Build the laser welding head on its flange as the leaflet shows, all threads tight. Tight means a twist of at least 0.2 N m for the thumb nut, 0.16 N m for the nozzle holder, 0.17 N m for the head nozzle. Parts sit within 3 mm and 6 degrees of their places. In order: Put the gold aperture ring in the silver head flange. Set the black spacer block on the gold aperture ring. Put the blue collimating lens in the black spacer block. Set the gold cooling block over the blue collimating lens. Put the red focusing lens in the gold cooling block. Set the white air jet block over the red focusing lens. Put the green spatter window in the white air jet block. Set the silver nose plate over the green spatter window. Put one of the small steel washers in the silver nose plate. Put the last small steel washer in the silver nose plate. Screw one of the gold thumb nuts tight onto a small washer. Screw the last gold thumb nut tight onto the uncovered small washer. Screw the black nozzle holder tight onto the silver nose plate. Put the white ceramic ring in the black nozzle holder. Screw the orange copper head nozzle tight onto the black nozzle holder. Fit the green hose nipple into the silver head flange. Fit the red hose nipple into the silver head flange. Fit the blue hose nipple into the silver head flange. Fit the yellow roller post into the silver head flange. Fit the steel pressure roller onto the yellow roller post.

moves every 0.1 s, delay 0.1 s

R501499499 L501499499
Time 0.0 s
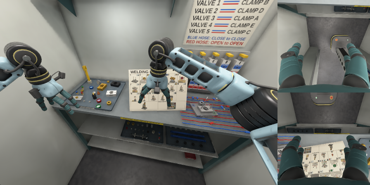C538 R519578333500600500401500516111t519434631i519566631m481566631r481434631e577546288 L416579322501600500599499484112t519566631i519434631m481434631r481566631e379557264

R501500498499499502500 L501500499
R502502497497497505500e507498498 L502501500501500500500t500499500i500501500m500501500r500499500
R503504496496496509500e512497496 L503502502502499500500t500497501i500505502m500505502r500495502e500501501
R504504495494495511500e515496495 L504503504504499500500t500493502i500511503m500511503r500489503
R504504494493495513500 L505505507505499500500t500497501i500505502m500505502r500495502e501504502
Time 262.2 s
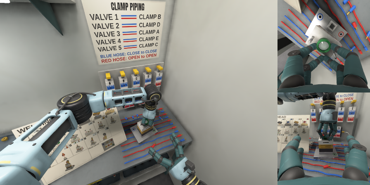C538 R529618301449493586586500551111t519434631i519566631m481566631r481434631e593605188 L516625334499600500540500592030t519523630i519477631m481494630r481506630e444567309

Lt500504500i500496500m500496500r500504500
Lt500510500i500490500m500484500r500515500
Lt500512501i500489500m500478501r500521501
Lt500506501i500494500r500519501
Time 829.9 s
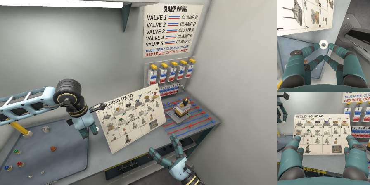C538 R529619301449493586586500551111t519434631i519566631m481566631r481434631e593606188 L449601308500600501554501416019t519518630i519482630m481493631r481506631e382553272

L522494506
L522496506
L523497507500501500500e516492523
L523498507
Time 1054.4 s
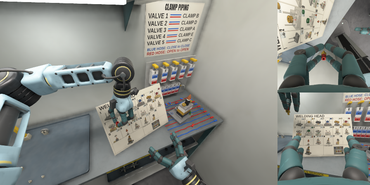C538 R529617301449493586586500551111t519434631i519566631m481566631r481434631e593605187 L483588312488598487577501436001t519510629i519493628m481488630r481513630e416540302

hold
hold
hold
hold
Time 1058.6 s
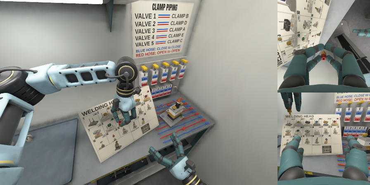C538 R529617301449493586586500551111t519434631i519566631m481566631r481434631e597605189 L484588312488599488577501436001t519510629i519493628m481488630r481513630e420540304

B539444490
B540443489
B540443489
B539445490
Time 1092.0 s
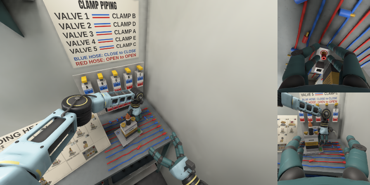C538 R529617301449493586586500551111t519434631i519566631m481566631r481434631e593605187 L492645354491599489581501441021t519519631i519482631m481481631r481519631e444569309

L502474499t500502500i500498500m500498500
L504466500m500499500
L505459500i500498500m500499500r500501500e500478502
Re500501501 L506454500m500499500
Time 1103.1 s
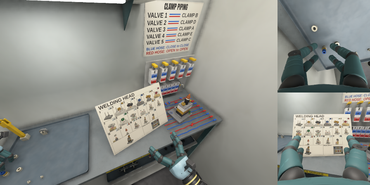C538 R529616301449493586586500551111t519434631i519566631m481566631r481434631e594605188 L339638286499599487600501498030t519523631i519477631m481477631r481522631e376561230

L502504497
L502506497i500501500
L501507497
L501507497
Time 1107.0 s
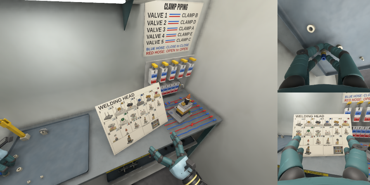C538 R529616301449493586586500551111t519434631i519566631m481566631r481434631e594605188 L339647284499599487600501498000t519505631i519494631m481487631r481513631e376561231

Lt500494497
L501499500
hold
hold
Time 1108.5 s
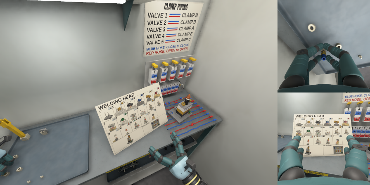C538 R529616301449493586586500551111t519434631i519566631m481566631r481434631e594605188 L339643284499599487600501498000t519505631i519494631m481488631r481513631e376561230

L501491499
L502492499
L502493499
L501494499
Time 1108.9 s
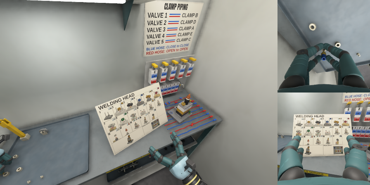C538 R529616301449493586586500551111t519434631i519566631m481566631r481434631e594605188 L340641284499599488600501498000t519505631i519494631m481488631r481513631e376560229

hold
hold
hold
hold
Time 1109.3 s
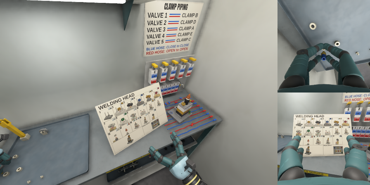C538 R529616301449493586586500551111t519434631i519566631m481566631r481434631e594605188 L340640284499599487600501498000t519505631i519494631m481488631r481513631e376560229

L502496500e501503497
L504492499
L507488499500499500500
L510485499
L514483500500498500500
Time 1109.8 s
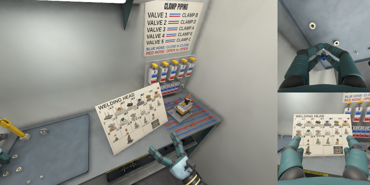C538 R529616301449493586586500551111t519434631i519566631m481566631r481434631e594605188 L341637284499599488600501499000t519505631i519494631m481488631r481513631e377560227

L518481500
L524480502500498500500
L530481504500498500500
L535483506500497499500e503500491
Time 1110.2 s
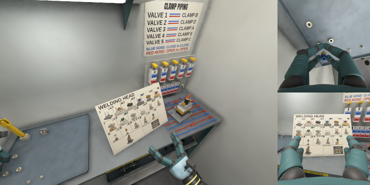C538 R529616301449493586586500551111t519434631i519566631m481566631r481434631e594605188 L348632285499599488600501500000t519505631i519494631m481488631r481513631e378559223

Re500500500 L538486507
L540487508500497499500e502501495
Re500502500 L540488508
L541487508500497500500e500497498
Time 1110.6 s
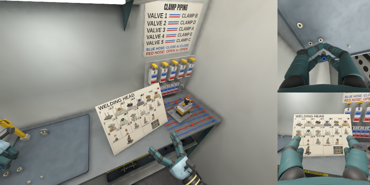C538 R529617301449493586586500551111t519434631i519566631m481566631r481434631e594605188 L358629287499599488600501503000t519505631i519494631m481488631r481513631e378561221

L542487508
L542486508500497499500
L542487509
L541487509500497499500
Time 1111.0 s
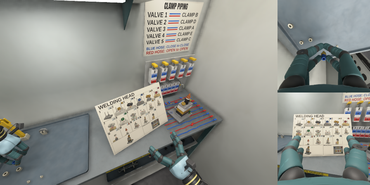C538 R529615301449493586586500551111t519434631i519566631m481566631r481434631e594605188 L372623290500599488600501506000t519505631i519494631m481488631r481513631e378558221

L540487508e498502507
Re500498501 L540486508500497500500
L540486507e498503509
L540485507500498499500
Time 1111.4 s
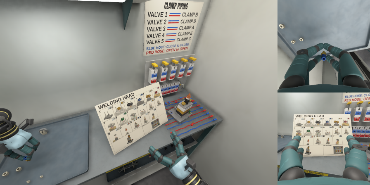C538 R529615301449493586586500551111t519434631i519566631m481566631r481434631e594605188 L383619292500599488600501508000t519505631i519494631m481488631r481513631e378558224

L540485506500498499500
L541484506500497499500
L541484507
L541483507500497500500
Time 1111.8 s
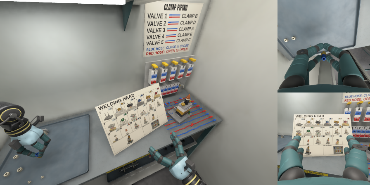C538 R529617301449493586586500551111t519434631i519566631m481566631r481434631e594605188 L395616294500599488599501511000t519505631i519494631m481488631r481513631e377560228

L540483507e496502522
L539482507500497499500
L538483507
L539482507500498499500
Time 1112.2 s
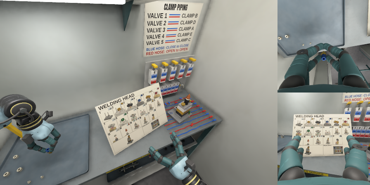C538 R529616301449493586586500551111t519434631i519566631m481566631r481434631e594605188 L407611297501599488599501514000t519505631i519494631m481488631r481513631e375559235

L539482507500498500500
L539483507500497500500
L539483507
L539484507500497499500
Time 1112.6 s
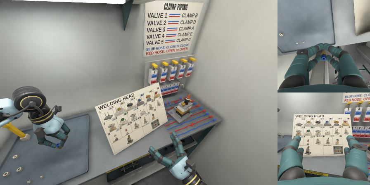C538 R529616301449493586586500551111t519434631i519566631m481566631r481434631e594605188 L419605299501599489599501516000t519505631i519494631m481488631r481513631e375558246

L539484506
L540485507500497499500
L540485508
L541486508501497500500
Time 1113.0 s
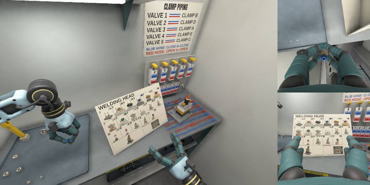C538 R529616301449493586586500551111t519434631i519566631m481566631r481434631e594605188 L431600302502599489598501519000t519505631i519494631m481488631r481513631e377556258

L541486509
L541486509501497500500
L541486509
L541486508500497499500
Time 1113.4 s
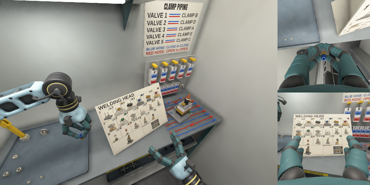C538 R529616301449493586586500551111t519434631i519566631m481566631r481434631e594605188 L444596305501599489598501521000t519505631i519494631m481488631r481513631e382553271

L541486508e523488537
L540488509500497499500
L540490510
L539491511501497500500
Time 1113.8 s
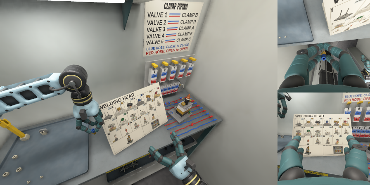C538 R529616301449493586586500551111t519434631i519566631m481566631r481434631e594605187 L456591308502599489597501524000t519505631i519494631m481488631r481513631e389549283

L539493512
L540494512501498499500
L541496512501498499500
L541496512500497499500
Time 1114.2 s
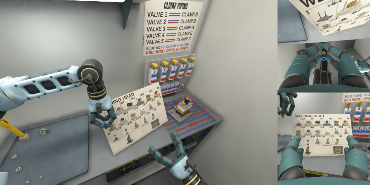C538 R529615301449493586586500551111t519434631i519566631m481566631r481434631e594605187 L469589312502599489596501526000t519505631i519494631m481488631r481513631e399546292

L539496512
L536495512501498499500
L533496511501498499500
L528496509
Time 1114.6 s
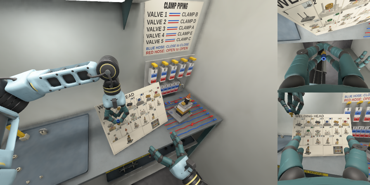C538 R529615301449493586586500551111t519434631i519566631m481566631r481434631e593605187 L482588317503599490596501529000t519505631i519494631m481488631r481513631e409544299

L523497508
L517497506501499500500
L513498504
hold
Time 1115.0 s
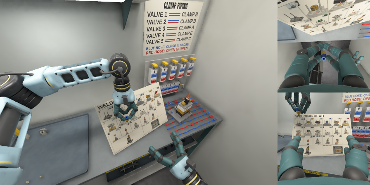C538 R529615301449493586586500551111t519434631i519566631m481566631r481434631e593605187 L488587319503599490595501530000t519505631i519494631m481488631r481513631e415543302

L504499500
hold
hold
hold
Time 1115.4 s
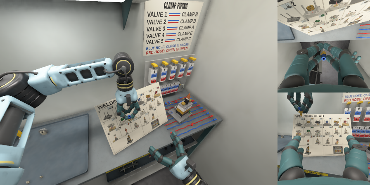C538 R529615301449493586586500551111t519434631i519566631m481566631r481434631e594605187 L489587319503599490595500531000t519505631i519494631m481488631r481513631e416543303

hold
hold
L499499498
L498499498
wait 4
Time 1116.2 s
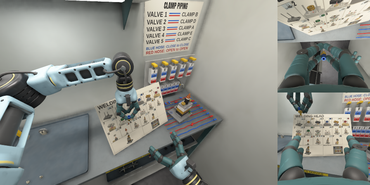C538 R529615301449493586586500551111t519434631i519566631m481566631r481434631e594605187 L489587319503599490595500530000t519505631i519494631m481488631r481513631e415543303

B501498500
B505490500
B512480500
B518469500
B523460500
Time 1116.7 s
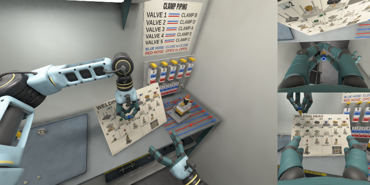C538 R530615301449493586586500551111t519434631i519566631m481566631r481434631e598605189 L490586320503599491595500531000t519505631i519494631m481488631r481513631e420543305

B527452500
B530447500
B532443501
B532442501
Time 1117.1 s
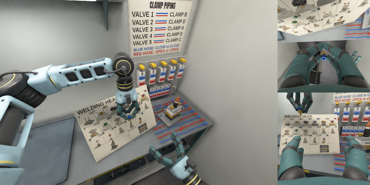C538 R529615301449493586586500551111t519434631i519566631m481566631r481434631e597605189 L489587319503599490595500530000t519505631i519494631m481488631r481513631e419543304

B532443500
B530446500
B528451500
B524458500
